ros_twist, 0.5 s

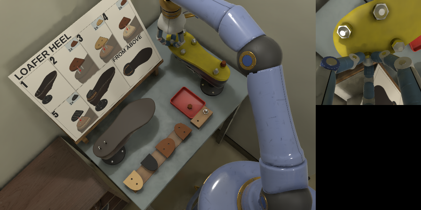R 618 -227 154, -1 0 -100, -44 90 1, 13, tips 0 -15 146, 13 6 146, -12 8 146. Base. Camera 207 227 1008, 30 -26 -92, -74 -68 -5

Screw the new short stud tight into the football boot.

twist: {linear: {x: 0.001, y: 0.000, z: 0.000}, angular: {x: -0.01, y: 0.00, z: -2.07}}
gripper: {position: 0.000}
thumb: {thumb_x: 0.000, thumb_y: 0.000, thumb_z: 0.000}
index: {index_x: -0.001, index_y: 0.002, index_z: 0.000}
middle: {middle_x: -0.002, middle_y: -0.002, middle_z: 0.000}
cmd_vel: {linear: {x: 0.000, y: 0.000}, angular: {z: 0.000}}
